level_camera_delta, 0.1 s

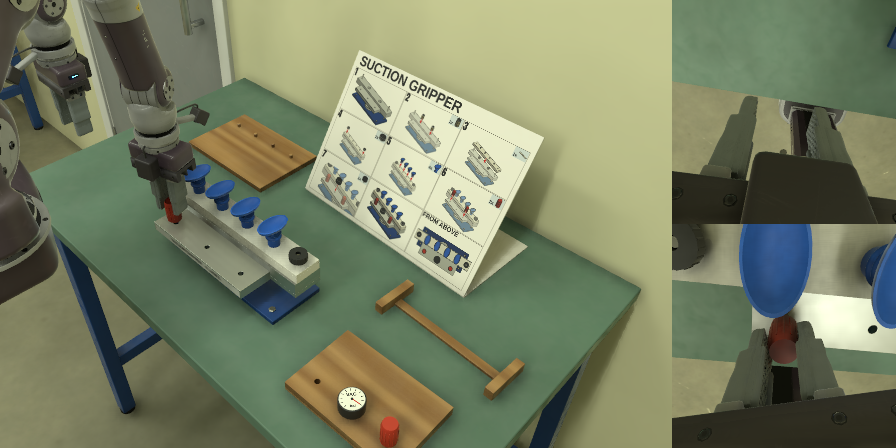R -282 703 869, 0 100 0, 88 0 -47, 24. L -467 626 1005, 0 100 0, 71 0 -70, 44. Base. Camera 838, 0 65 76, 100 0 0

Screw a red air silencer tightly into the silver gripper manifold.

R501501501500500500495 B500500500
